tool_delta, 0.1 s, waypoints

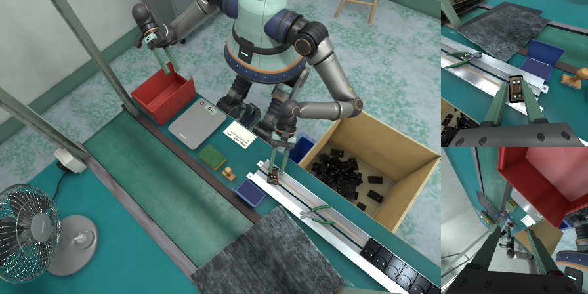R -255 739 716, 42 57 -70, 35 61 71, 58. L 125 897 344, -21 68 -70, -97 -8 21, 30. Camera 964, -8 89 45, 100 9 0

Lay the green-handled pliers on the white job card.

R500500500500500500500 L532456499474499526500
